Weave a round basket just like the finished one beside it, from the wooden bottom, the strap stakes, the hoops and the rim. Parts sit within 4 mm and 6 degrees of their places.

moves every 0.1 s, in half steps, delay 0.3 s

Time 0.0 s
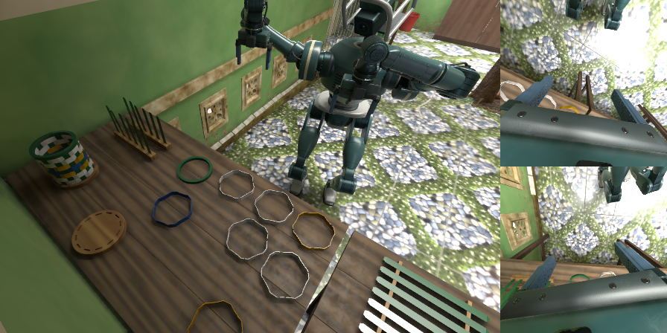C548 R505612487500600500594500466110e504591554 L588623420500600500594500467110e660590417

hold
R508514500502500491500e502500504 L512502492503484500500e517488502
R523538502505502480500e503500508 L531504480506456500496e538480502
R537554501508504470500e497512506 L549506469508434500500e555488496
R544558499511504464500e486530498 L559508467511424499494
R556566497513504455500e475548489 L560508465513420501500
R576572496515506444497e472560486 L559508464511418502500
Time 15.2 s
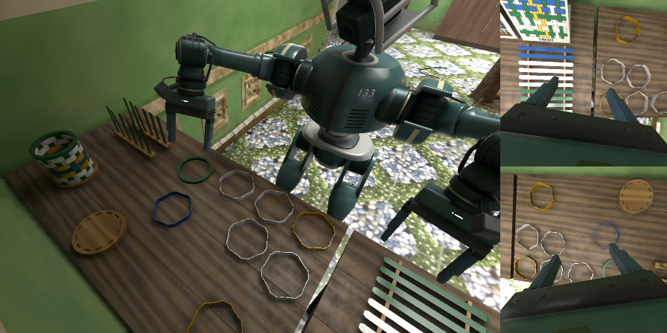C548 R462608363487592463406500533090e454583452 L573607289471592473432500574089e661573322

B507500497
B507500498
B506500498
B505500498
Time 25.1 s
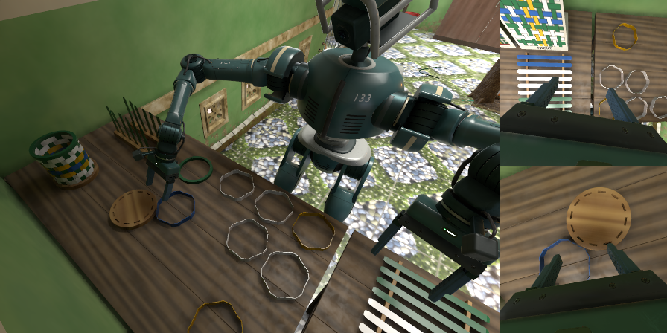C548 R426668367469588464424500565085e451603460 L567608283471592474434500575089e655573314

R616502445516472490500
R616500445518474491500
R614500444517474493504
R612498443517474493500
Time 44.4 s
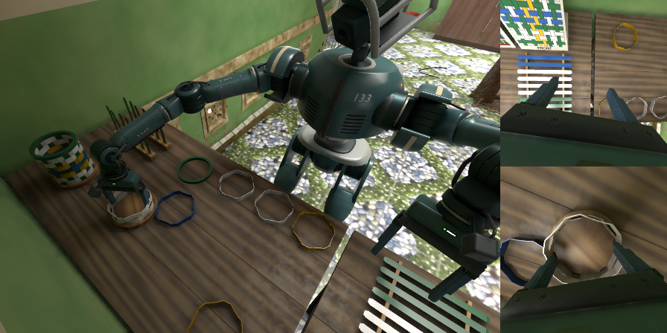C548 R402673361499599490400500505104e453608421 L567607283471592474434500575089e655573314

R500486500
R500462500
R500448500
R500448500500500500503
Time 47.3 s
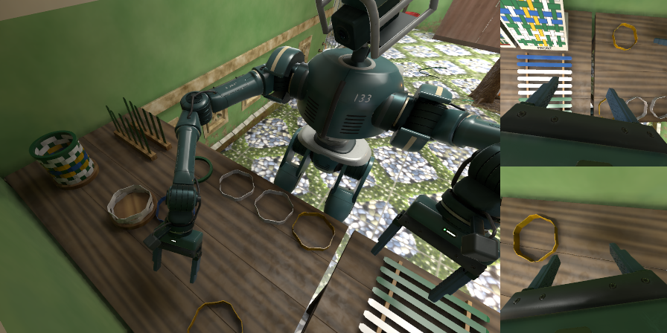C548 R456664298484583447404500529093e462606403 L567608283471592474434500575089e655573314

R573512414483510507500
R555520436487508504500
R533524461489506503500
R511518483
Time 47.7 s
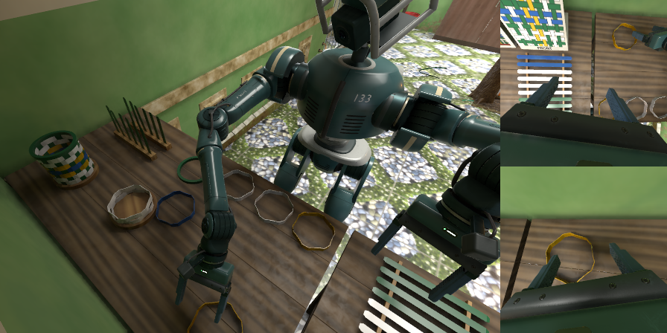C548 R474665277475574437407500537093e475609387 L567607283471592474434500575089e655573314

hold
hold
hold
hold
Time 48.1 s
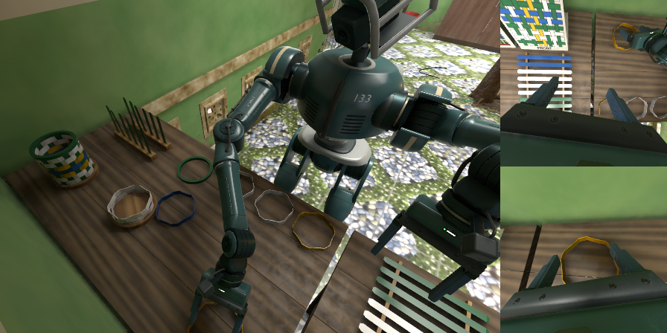C548 R480669270472570434408501540093e487614379 L567607283471592474434500575089e655573314

hold
R498502499
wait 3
R501520503
R503540504499498502500
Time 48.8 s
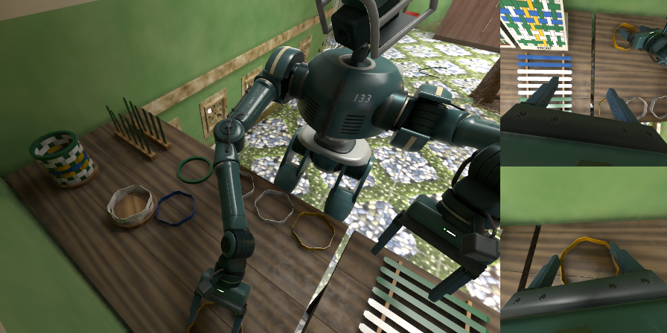C548 R480669270472570434408501540093e487614379 L567607283471592474434500575089e655573314

R504548505
R503540504500498500500
R502534501
R502530501500500500514
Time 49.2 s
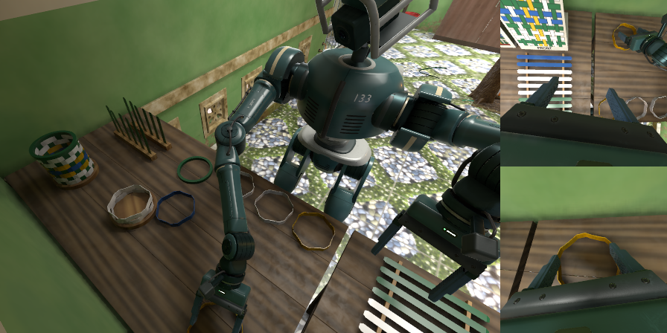C548 R480674270472569434408500539093e488616379 L567607283471592474434500575089e655573314

R502518501500500500500
hold
R500500500
R500496500
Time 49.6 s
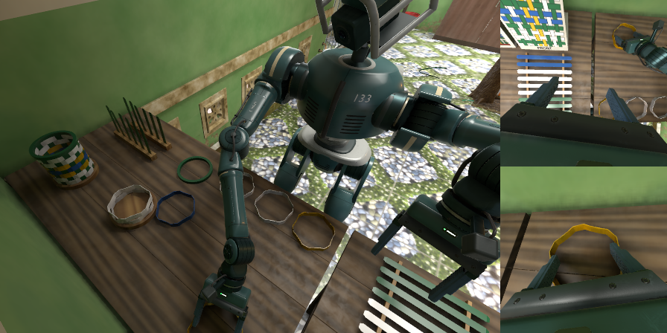C548 R481681271472569434408500539099e491620379 L567607283471592474434500575089e655573314

R500476500
R500454500
R498446499
R500454500
R500472500
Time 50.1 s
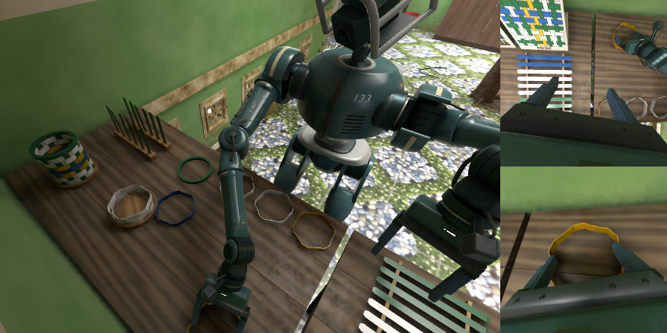C548 R481680271472569434408500539104e490620379 L567607283471592474434500575089e655573314

hold
hold
hold
hold
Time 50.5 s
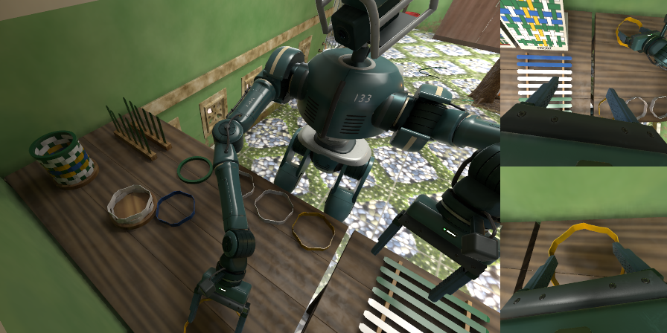C548 R481671271472569434408500539104e486615380 L567607283471592474434500575089e655573314

hold
R503500499
hold
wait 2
R482498518
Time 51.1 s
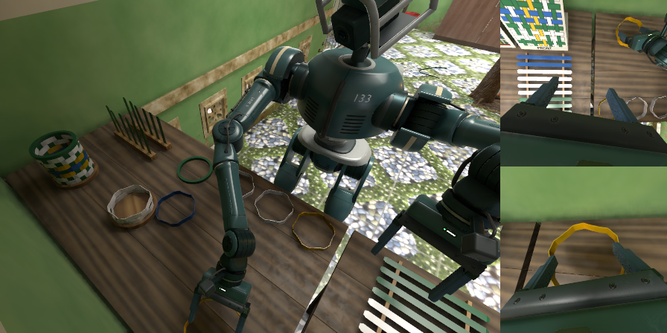C548 R481670271472569434408500539104e486615380 L567607283471592474434500575089e655573314

R464494540500502500500
R441490562500504500500
R431490577500504500500e419478566
R424490587500504500500
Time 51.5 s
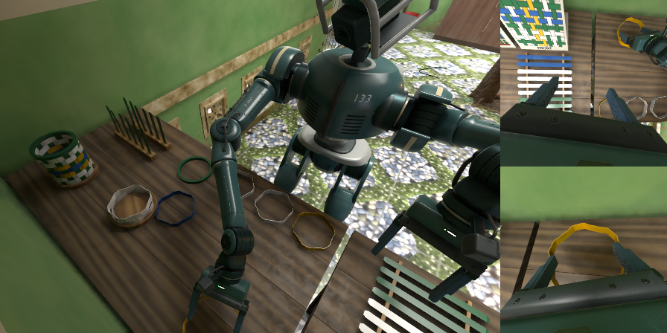C548 R479670273472569434408500539104e485615381 L567608283471592474434500575089e655573314

R422490591500506500500
R420490590500506500500
R419490589502506501500
R421490588502504501500
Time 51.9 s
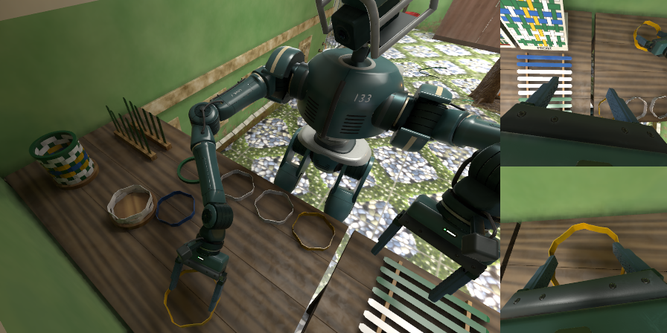C548 R464668290470569434409500542104e468611395 L567607283471592474434500575089e655573314

R421490588500504500500e461484590
R420492590500506500500e468478585
R420492590500506500500
R420492590500504500500
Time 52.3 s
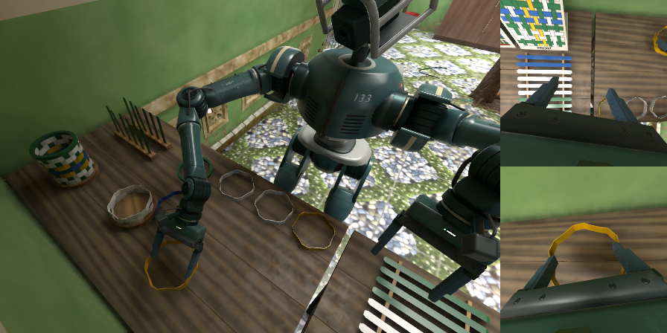C548 R447666309467569436411500545104e456609414 L567607283471592474434500575089e655573314

R420490590500504500500
R421490588500506500500
R419490589500506500500e497480577
R421490588500504500500
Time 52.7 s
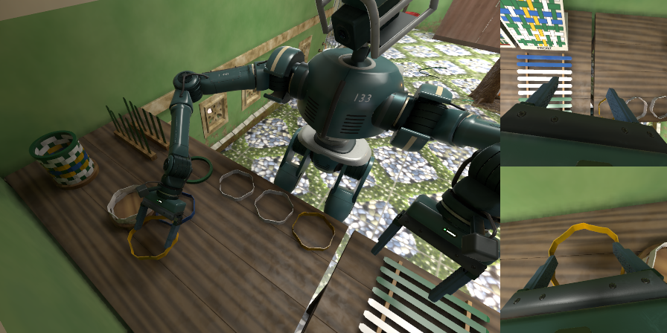C548 R430664328464569437413500549104e450605433 L567607283471592474434500575089e655573314

R424490587502506501500
R429498581
R437504571500504500500
R458518548
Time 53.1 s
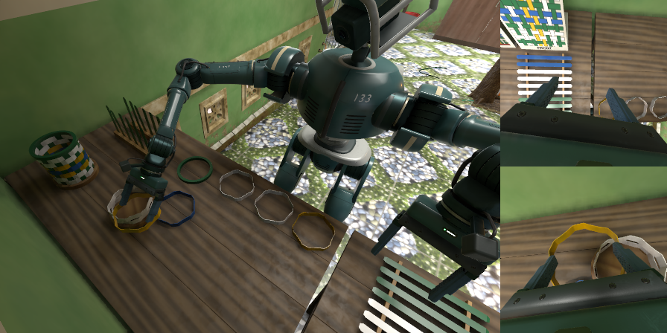C548 R413661347462569438415500552104e449602449 L567607283471592474434500575089e655573314

R477526527500502500500
R491520509
hold
hold
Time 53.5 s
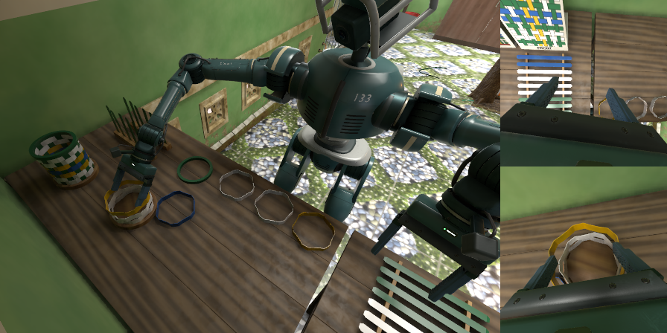C548 R402663360461569439416500554104e451602459 L567607283471592474434500575089e655573314

hold
R501506498
R501512498501502498500
R501510498
hold
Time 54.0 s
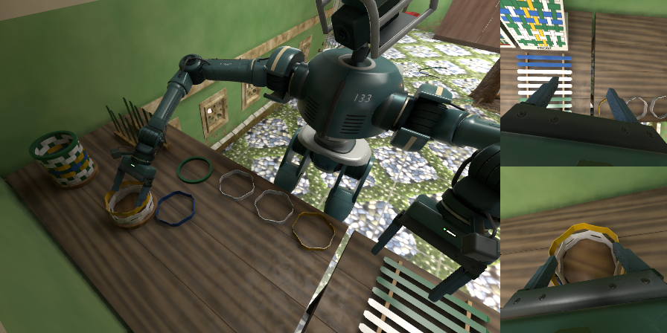C548 R401665360460569439416499554104e451603459 L567607283471592474434500575089e655573314

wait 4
R497500501
hold
hold
hold
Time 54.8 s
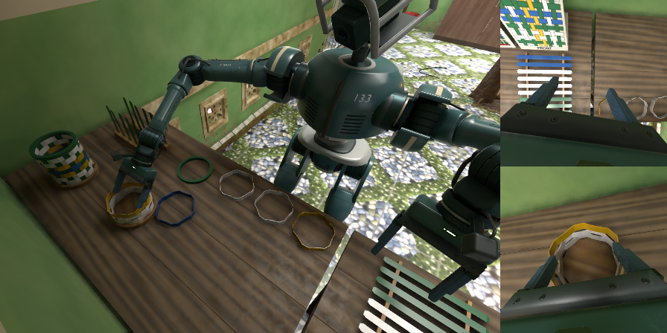C548 R401667360460569440417500555104e451603458 L567607283471592474434500575089e655573314

R500500500500500500490
hold
R500500500500500500495
hold
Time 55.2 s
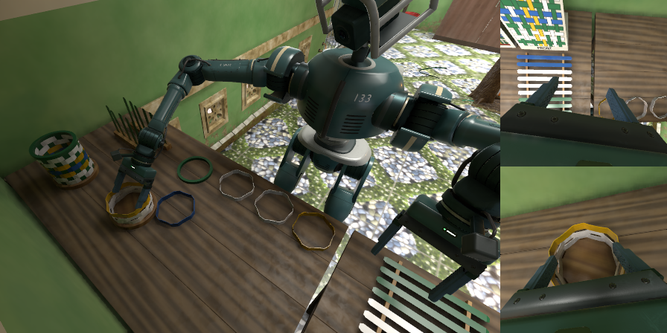C548 R401667360460569440417500555103e451603458 L567607283471592474434500575089e655573314

R500486500
R500464500
R500448500
R501450498
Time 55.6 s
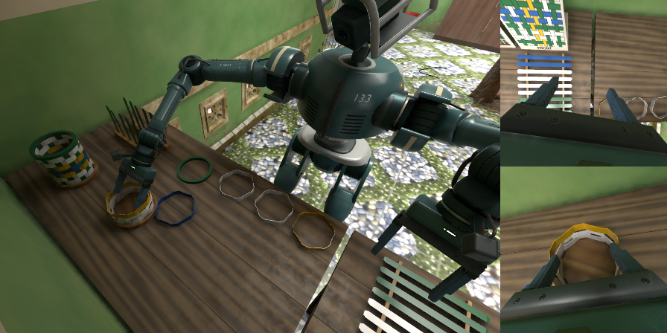C548 R401667360460569440417500555093e451603458 L567607283471592474434500575089e655573314

R498462499
hold
R500496500
hold
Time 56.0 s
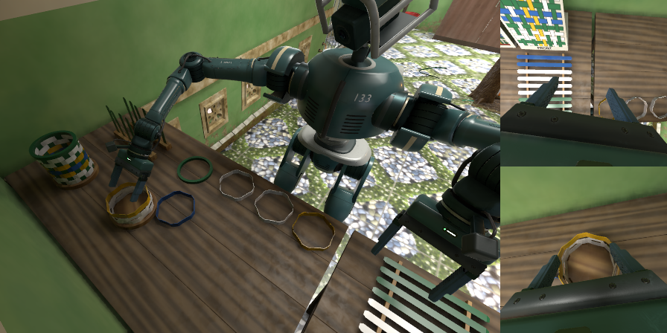C548 R401657360460569440417500555093e451601460 L567607283471592474434500575089e655573314

hold
R521502499506502496500
R543504500513506493500e498490495
R565504500521512486500e496486487
R575504502527516478500e498486474
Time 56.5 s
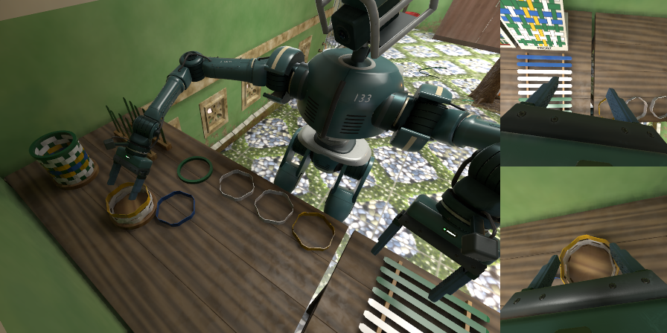C548 R401655360460570440417500555093e451600460 L567607283471592474434500575089e655573314

R567508505532518473500e493484461 Le500502500
R555510506532520472503
R555518506532520472500
R563526503528518472496
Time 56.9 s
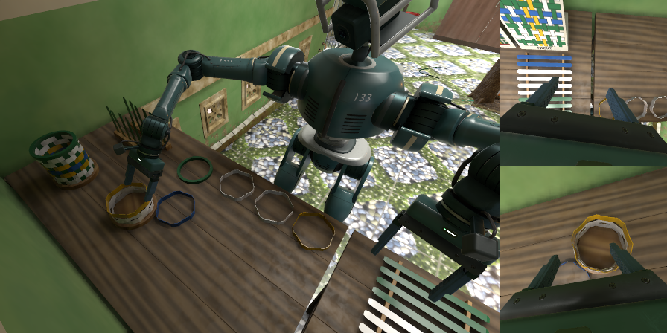C548 R415656360465583456422500563093e450598458 L567607283471592474434500575089e655573314

R572540503526518471500
R577550503526518471500
R557548502520514479506
R533538501512508486500
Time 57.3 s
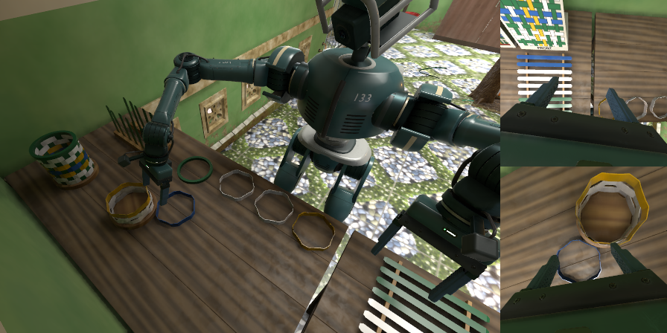C548 R428661361479596480432500573096e449596447 L567607283471592474434500575089e655573314

R513522502
hold
R500500500500500500500
hold
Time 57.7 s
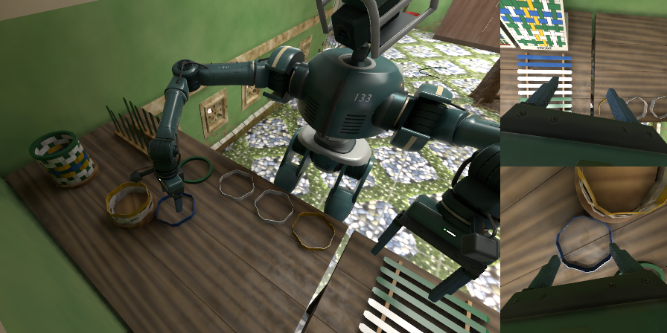C548 R438670362492599494438500579092e449598439 L567607283471592474434500575089e655573314

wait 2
R499520502
R498540504
R498548504500502500500
R497540501
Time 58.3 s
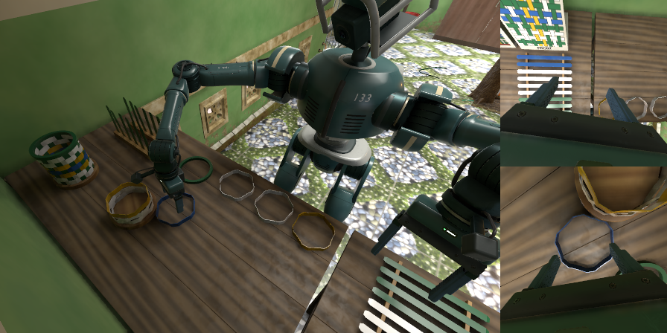C548 R438670362492599494438500579092e449599438 L567607283471592474434500575089e655573314

R500536500
R500530500500500500514
R500518500
hold
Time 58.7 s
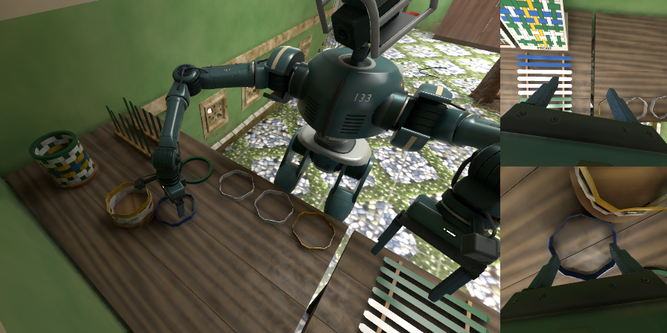C548 R438679362492599494439500579092e450602437 L567607283471592474434500575089e655573314

hold
R500496500
R499476502
R499456502e497476505
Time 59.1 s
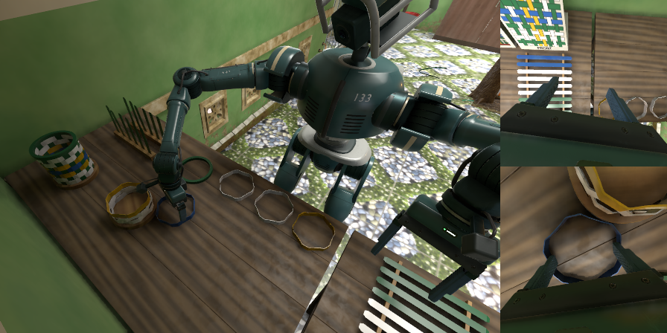C548 R438683362492599494439500579104e450604436 L567607283471592474434500575089e655573314

R500448500
R500454500
R500472500
hold
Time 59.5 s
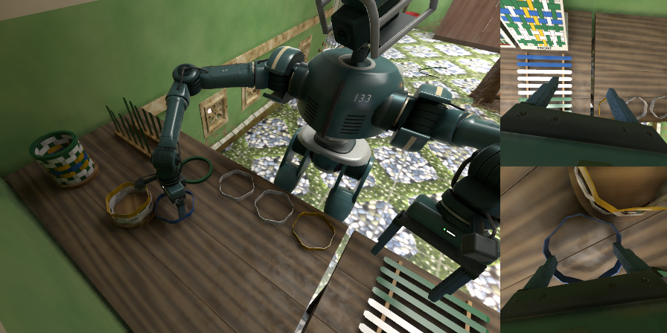C548 R438677363492599494439500579104e450601437 L567608283471592474434500575089e655573314

hold
hold
R496474500500502500500
R487446500500506500500
R459430497500512500500
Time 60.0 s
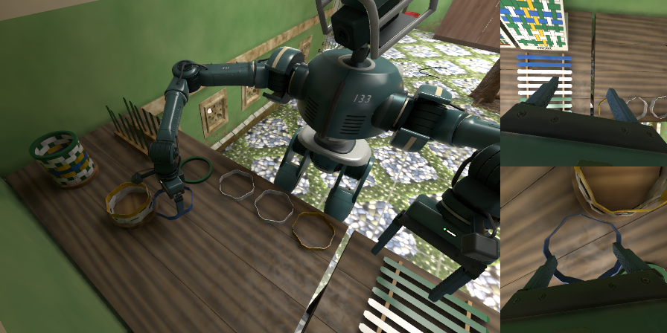C548 R438672363492599494439500579104e449599438 L567607283471592474434500575089e655573314

R428432497500516500500
R401454496500514500500
R389480497500512500500
R389500497500512500500
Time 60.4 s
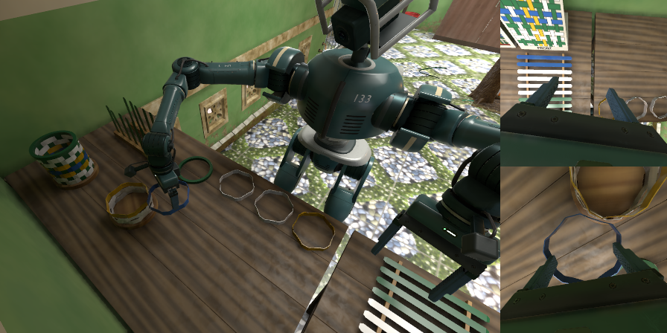C548 R434663362491599494443500582104e449596439 L567607283471592474434500575089e655573314

R403514497500510500500
R433526499499508502500
R462530499501504503500
R483520498
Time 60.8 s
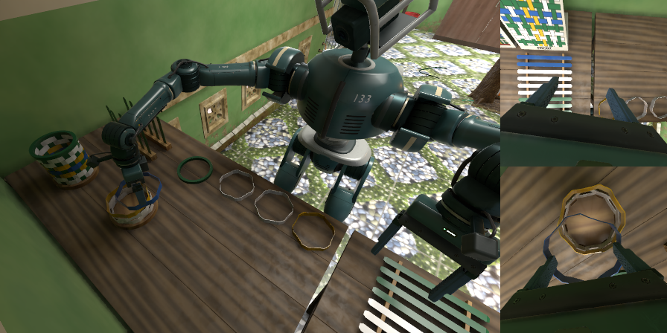C548 R412657362492600495452500587104e450596431 L567607283471592474434500575089e655573314

R495508497
hold
hold
R497508501
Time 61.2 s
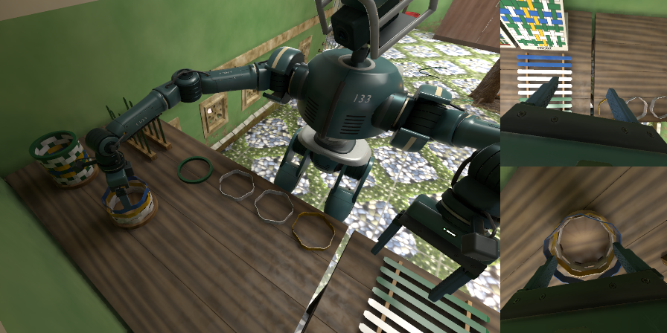C548 R402662361491600496455500589104e452599423 L567607283471592474434500575089e655573314

R497514501
R498512499
hold
hold
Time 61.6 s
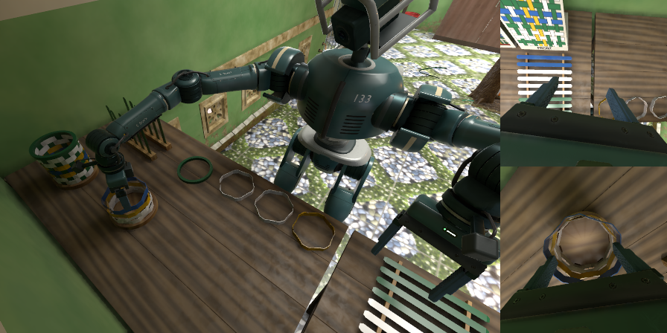C548 R401663361491599496455500589104e452599423 L567607283471592474434500575089e655573314

hold
R501498498
R503496499
hold
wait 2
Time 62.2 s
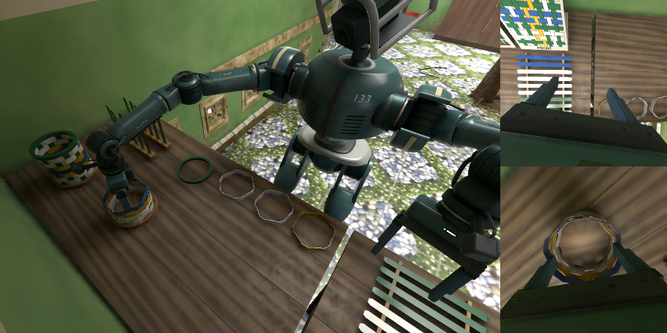C548 R401664361491599496455500589104e452600422 L567607283471592474434500575089e655573314

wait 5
R499500502
hold
hold
hold
hold
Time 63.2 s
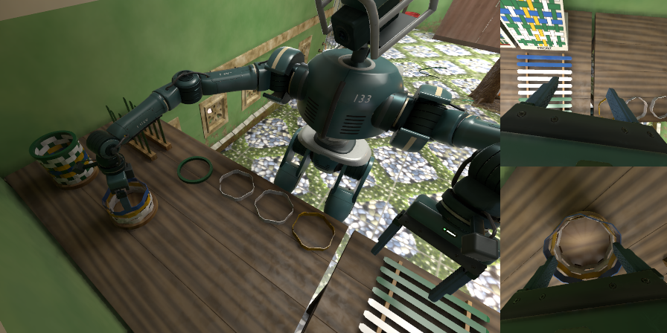C548 R402663361491599496454500589104e452600423 L567607283471592474434500575089e655573314

hold
R503502499
hold
R500500500
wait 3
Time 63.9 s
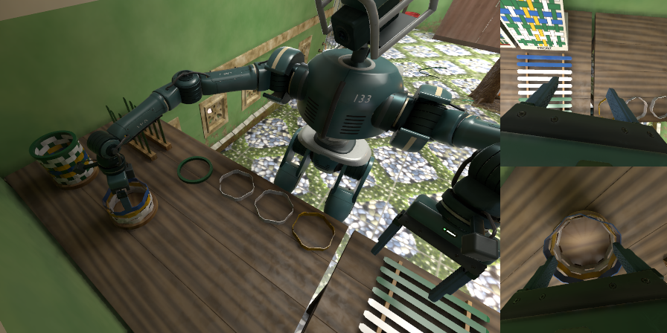C548 R402663361491599496454500589104e452600423 L567607283471592474434500575089e655573314

R500500500498500499490
hold
hold
hold
R500488500
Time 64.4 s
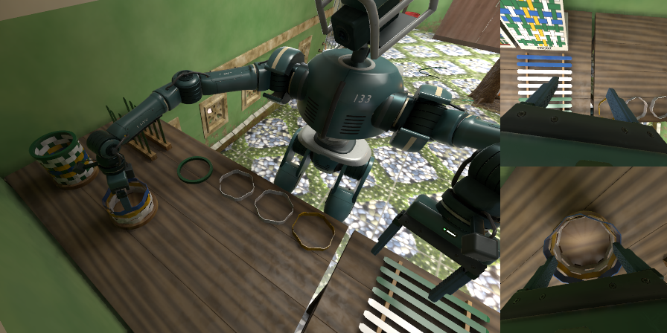C548 R402663361491599495454500589104e452600423 L567607283471592474434500575089e655573314

R500464500
R498448499
R500448500
R500462500502500501503
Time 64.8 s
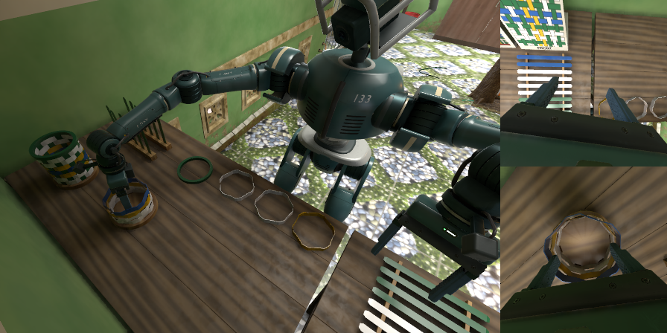C548 R402663361491599495454500589094e452600423 L567607283471592474434500575089e655573314

hold
R500496500500500500497
hold
hold
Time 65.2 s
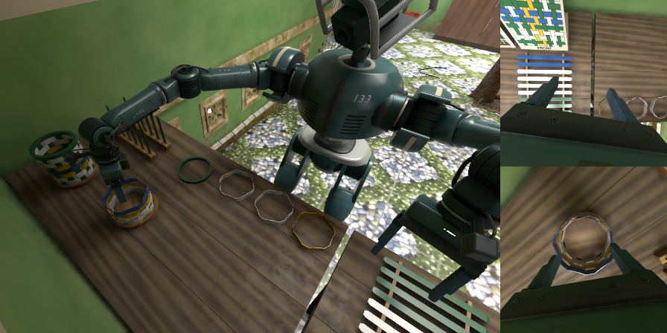C548 R402653361491599495455500589096e452595424 L567607283471592474434500575089e655573314

hold
hold
R526504498500498500500
R556506492500494500500
R585508487500492500500e492486538
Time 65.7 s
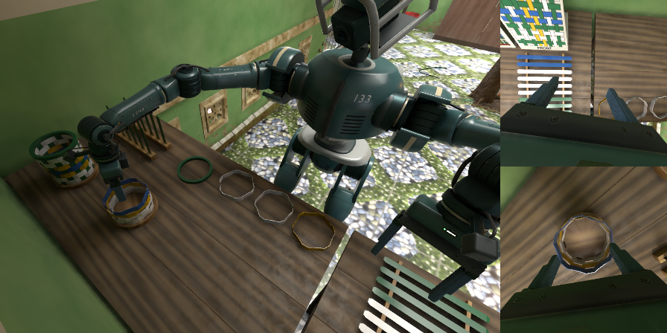C548 R402652361491599495455500589093e452595424 L567607283471592474434500575089e655573314

R606510482500490500500e494488538
R620512481501488498500
R621512483501488498500
R625512483501488498500
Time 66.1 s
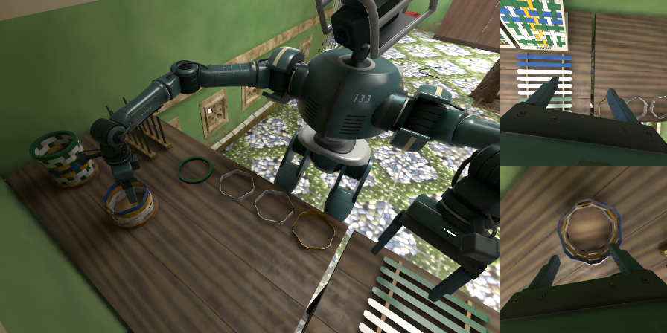C548 R412653360491599495451500587093e451594430 L567607283471592474434500575089e655573314

R624510485500488500500
R623510484501488498500
R621512483501488498500e505496473
R622514481501488498500e507496465
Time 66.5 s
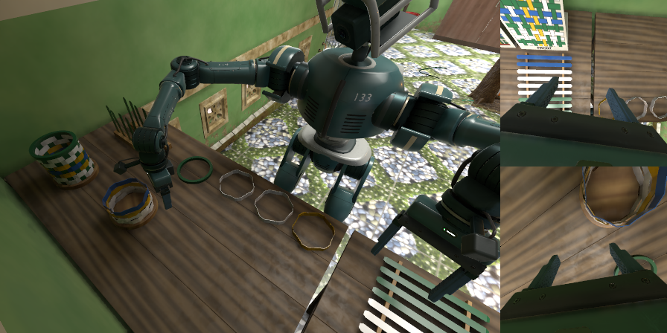C548 R438656356491599494444500583093e450593434 L567608283471592474434500575089e655573314

R621512483498488499500e509494460
R623512484498488499500e513500448
R622510486501488498500e517502441
R621512483501488498500e524500431
